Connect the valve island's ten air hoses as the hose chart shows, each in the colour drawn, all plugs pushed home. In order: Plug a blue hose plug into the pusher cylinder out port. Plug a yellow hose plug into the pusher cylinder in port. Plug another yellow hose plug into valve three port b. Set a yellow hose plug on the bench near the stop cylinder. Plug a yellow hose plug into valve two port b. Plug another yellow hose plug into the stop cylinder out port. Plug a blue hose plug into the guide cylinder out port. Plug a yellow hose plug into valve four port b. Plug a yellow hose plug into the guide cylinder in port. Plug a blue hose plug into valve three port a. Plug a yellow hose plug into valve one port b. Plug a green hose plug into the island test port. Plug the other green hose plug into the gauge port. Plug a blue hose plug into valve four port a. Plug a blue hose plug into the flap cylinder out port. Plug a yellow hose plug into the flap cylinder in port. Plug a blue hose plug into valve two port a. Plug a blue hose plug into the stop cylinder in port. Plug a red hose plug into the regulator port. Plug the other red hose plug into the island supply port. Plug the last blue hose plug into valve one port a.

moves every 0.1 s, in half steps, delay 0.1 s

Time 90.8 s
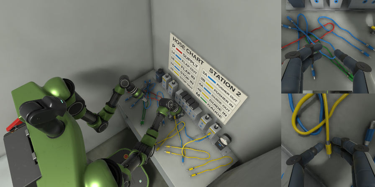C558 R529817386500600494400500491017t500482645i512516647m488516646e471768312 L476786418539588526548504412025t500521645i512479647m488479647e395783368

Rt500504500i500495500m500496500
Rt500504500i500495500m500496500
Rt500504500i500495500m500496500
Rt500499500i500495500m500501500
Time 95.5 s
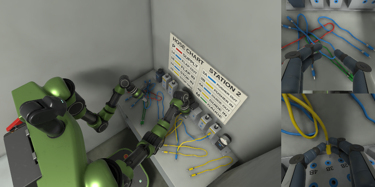C558 R539808391489597520442477578006t500488644i512510647m488512646e485754322 L476786418539588526548504412025t500521645i512479647m488479647e395783367

R504500500502512502500
R502498498
hold
hold
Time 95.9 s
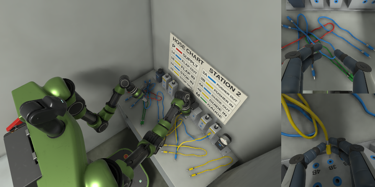C558 R540809391490597522447476581006t500488644i512510647m488512646e486753323 L476786418539588526548504412025t500521645i512479647m488479647e395783367

hold
R502496502502504498500t500520490i500484492m500484493
R504496503501508496500t500521489i500483491m500483492
R507496505
R509498505502504498500
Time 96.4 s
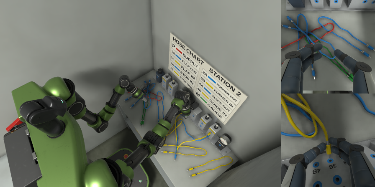C558 R541808392491597523449476582005t500488644i512509646m488512646e486752323 L476786418539588526548504412025t500521645i512479647m488479647e395783367

R509498505
R506500503
R506498501
R504498501
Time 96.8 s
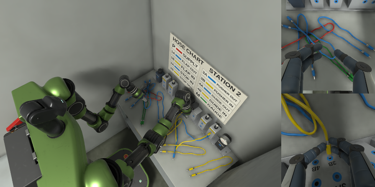C558 R542808393492597524450476583005t500488644i512509646m488512646e487751324 L476786418539588526548504412025t500521645i512479647m488479647e395783367

R504498501
R504496503
R506496503
R506498503
